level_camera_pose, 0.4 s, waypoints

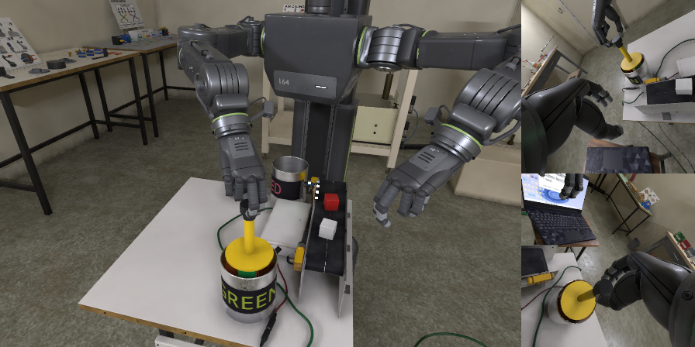R -12 302 438, 0 100 0, 36 0 -93, 24, tips 13 19 104, 20 55 105, 5 56 105, -8 36 47, -18 35 43. L 221 294 406, 0 100 0, 93 0 36, 44, tips 13 -11 104, 20 -68 106, 5 -68 105, -8 -34 55, -19 -34 49. Base. Camera 1196, 1 48 88, 100 -2 0
R497575360500600500536500407024t500500500i500500500m500500500r500500500l500500500 L555574352500600500593500536044t500500500i500500500m500500500r500500500l500500500 B500500500

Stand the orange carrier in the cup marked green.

R497582360500600500536500407009t503532488i498483494m500484492r500499500 Lt500501500
